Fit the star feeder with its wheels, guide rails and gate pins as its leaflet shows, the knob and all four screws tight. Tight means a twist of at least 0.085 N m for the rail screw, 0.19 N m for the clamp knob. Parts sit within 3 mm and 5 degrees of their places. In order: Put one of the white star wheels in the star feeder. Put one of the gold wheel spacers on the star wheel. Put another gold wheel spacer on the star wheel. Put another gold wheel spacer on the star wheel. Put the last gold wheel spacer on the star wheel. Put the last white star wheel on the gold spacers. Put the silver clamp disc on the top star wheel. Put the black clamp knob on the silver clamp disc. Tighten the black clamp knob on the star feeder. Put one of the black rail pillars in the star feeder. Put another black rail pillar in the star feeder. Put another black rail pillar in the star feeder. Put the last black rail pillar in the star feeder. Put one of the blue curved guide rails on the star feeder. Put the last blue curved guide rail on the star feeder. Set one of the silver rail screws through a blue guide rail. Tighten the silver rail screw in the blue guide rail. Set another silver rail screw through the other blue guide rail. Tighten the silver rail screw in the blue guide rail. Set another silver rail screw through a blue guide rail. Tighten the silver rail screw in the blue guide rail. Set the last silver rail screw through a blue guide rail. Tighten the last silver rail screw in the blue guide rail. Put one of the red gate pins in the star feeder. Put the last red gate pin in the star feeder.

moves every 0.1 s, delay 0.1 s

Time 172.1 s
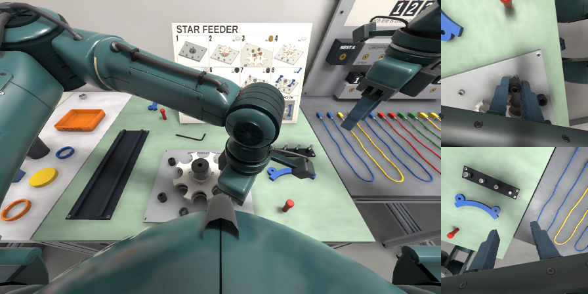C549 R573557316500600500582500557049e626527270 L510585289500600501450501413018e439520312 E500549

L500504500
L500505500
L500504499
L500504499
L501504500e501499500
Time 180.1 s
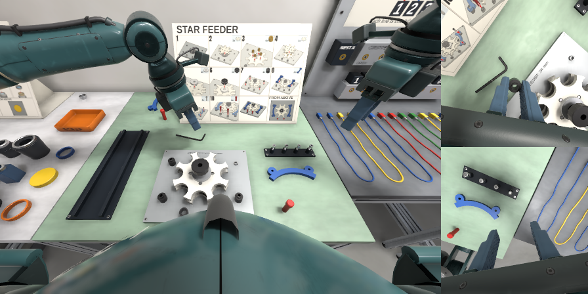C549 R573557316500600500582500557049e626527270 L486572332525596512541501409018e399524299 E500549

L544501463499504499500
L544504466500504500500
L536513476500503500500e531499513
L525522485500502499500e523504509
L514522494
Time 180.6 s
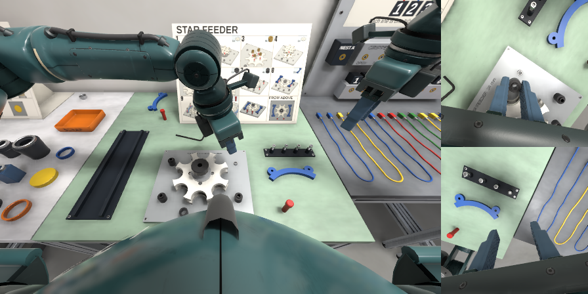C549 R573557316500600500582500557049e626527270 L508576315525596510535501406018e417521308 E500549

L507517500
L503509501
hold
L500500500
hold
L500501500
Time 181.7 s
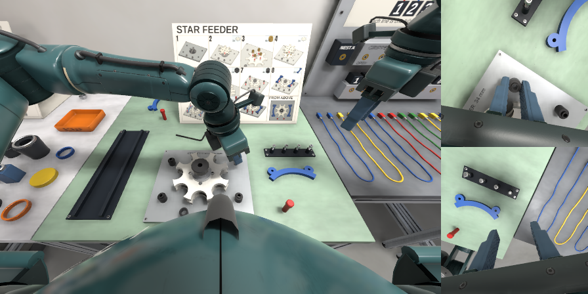C549 R573557316500600500582500557049e626527270 L511584314526596510534500406018e421525310 E500549

L500504500
L500505500
L500505500
L500505500
L500505500
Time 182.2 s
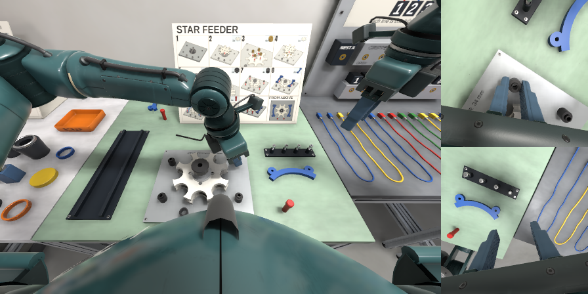C549 R573557316500600500582500557049e626527270 L511586314526596510534500406018e421526310 E500549

L500504500
L500504500
L500505501
L500507501
hold
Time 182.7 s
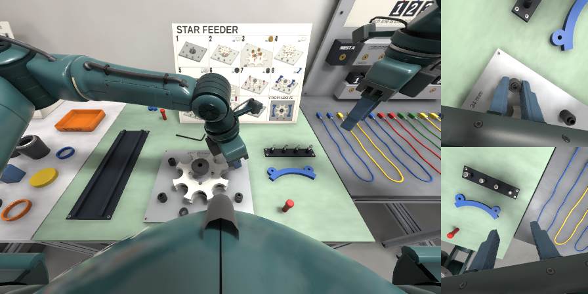C549 R573557316500600500582500557049e626527270 L511588314526596510534500406018e421528310 E500549

L500500500
hold
hold
hold
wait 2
L500500501500500500510
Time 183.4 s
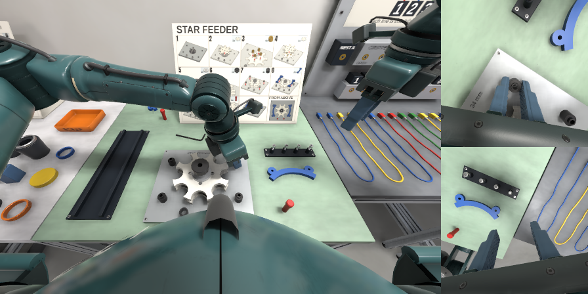C549 R573557316500600500582500557049e626527270 L511588314526596510534501406018e421528310 E500549

hold
L500500500
hold
L500495500
L500485500
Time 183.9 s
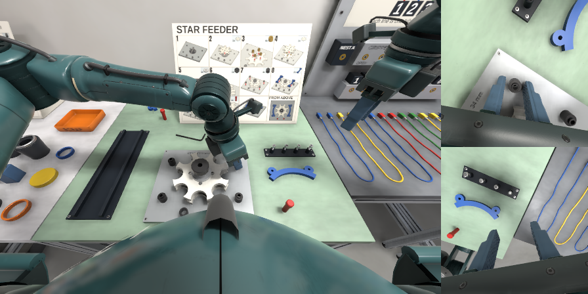C549 R573557316500600500582500557049e626527270 L511588314526596510534500406028e421528310 E500549

L497477501500499500504
L489474504499498501500
L476478512499494501500
L461488524499488501500
L451496531499484501500e463499483
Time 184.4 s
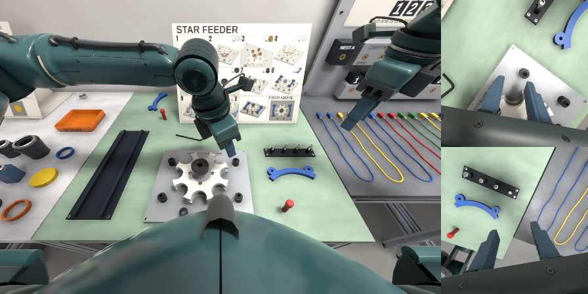C549 R573557316500600500582500557049e626527270 L503577318525596511541500409032e416523308 E500549

L447499534499483502500e463500481
L447499535500483502500e467502481
L448499537500482501500e472503482
L450498539500482501500
L452498541500482501500
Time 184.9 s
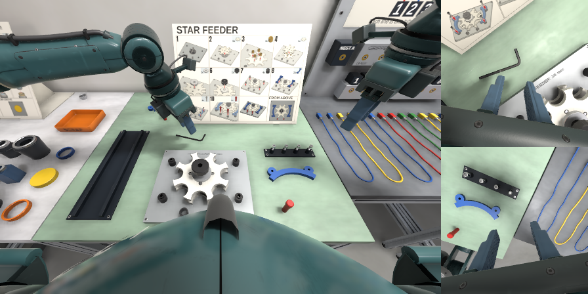C549 R573557316500600500582500557049e626527270 L474576338518597517569500427032e397524298 E500549

L455499544501482501500
L458499546501482501500
L460498549501482500500e503500502
L463498551502483500500e509498507
L465497552502483500500
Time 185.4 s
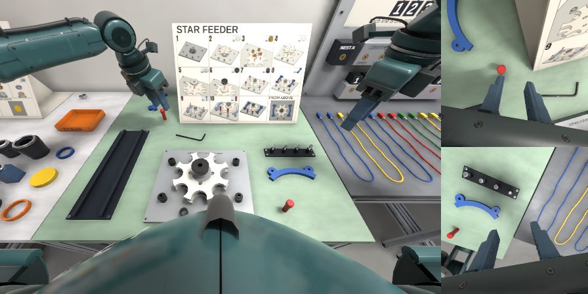C549 R573557316500600500582500557049e626527270 L450575363511597523589500455032e393525295 E500549

L466497553502483500500
L469500549503484500500
L475505542503487500500
L483509532503490500500
L493514519
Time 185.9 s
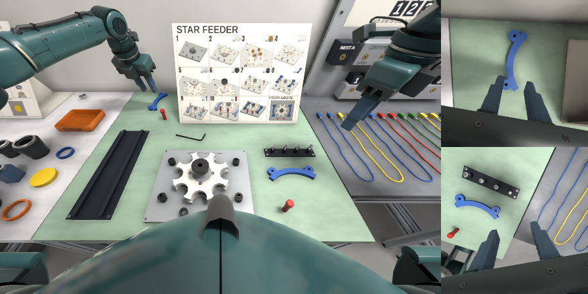C549 R573557316500600500582500557049e626527270 L433576389505596527598500482032e403528302 E500549

L499513510501499500500
hold
L502501501
hold
hold
